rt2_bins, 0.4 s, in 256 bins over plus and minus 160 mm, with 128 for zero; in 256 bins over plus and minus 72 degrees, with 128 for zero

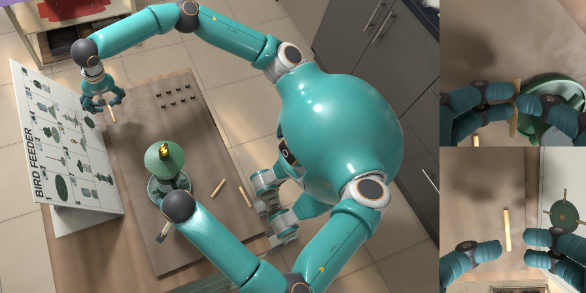R 630 -330 82, 0 1 -100, 100 1 0, 19, tips 0 -19 129, 12 17 130, -12 18 130. L 539 64 59, -1 -23 -97, 59 -79 18, 1, tips 0 12 130, 12 -7 131, -12 -7 131. Base. Camera 597 357 1019, -23 -41 -88, -93 37 7

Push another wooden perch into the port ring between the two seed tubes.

0 128 128 128 128 128 128 217 128 128 128 128 128 128 128 128 128 194 82 125 117 111 89 254 128 128 128 128 128 128 128 128 128 128 128 128
